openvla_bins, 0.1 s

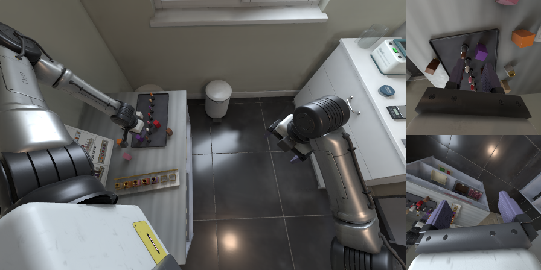R 241 31 504, 0 40 92, 65 70 -30, 94. L -317 -13 821, 0 40 92, -96 -27 11, 38. Base. Camera 857, 0 -40 -92

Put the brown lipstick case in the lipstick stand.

128 128 128 128 128 128 255 124 118 132 129 123 116 104 128 128 128
